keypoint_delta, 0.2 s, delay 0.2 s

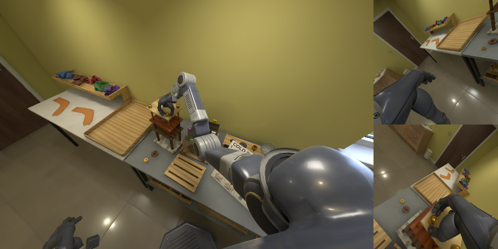R -113 472 545, 0 100 0, -96 0 27, 31, tips 14 23 124, 24 70 125, 7 70 125, -10 40 66, -22 40 58. L -381 606 28, -9 99 10, 67 13 -73, 96, tips 15 12 123, 21 -106 124, 4 -106 125, -13 -107 122, -28 -104 102. Base. Head -26 46. Camera 861, 0 72 70, 100 0 0

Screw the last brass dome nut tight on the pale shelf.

R501499500502500532495499467t499499500i500500500m500500500r500500500l500499501 L500500500t500500500 B500500500 E500500
